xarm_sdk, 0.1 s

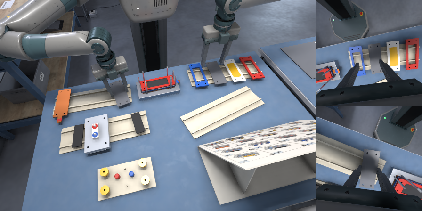R 438 -226 25, 0 0 -100, -21 98 0, 57. L 422 212 85, 0 0 -100, 5 100 0, 76. Base. Camera 954 -119 603, -56 7 -82, 20 98 -5
right.set_servo_cartesian([438.1, -226.2, 24.7, 179.8, -0.1, -167.8])
right.set_gripper_position(378)
left.set_servo_cartesian([421.9, 212.2, 84.9, 179.9, 0.1, 177.0])
left.set_gripper_position(507)
base.move(0.0, 0.0, 0.0)

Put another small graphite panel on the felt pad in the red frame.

right.set_servo_cartesian([437.4, -227.4, 37.8, 179.8, -0.1, -167.8])
right.set_gripper_position(312)
left.set_servo_cartesian([421.8, 212.1, 85.0, 179.9, 0.1, 177.0])
base.move(-0.2, 0.1, 0.0)
